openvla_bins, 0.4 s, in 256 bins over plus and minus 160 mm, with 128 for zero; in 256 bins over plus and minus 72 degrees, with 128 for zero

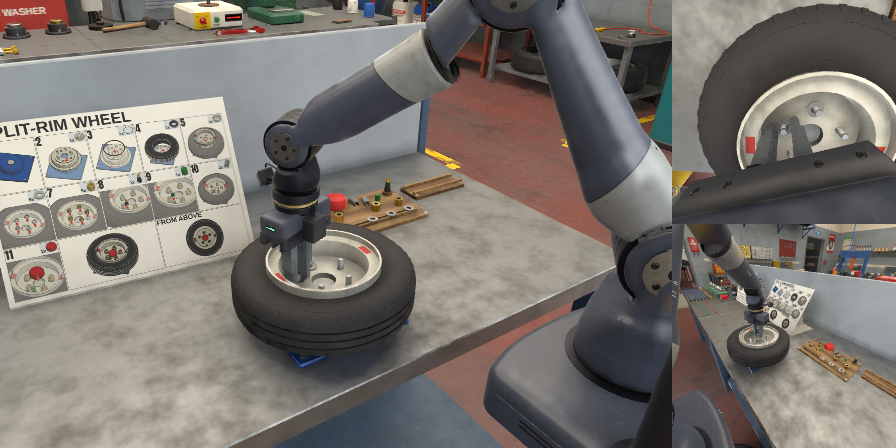R -60 78 886, -2 88 48, 58 -38 72, 21. Base. Camera 573, 2 -88 -48

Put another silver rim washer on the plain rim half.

127 129 129 128 128 128 80 128 128 128
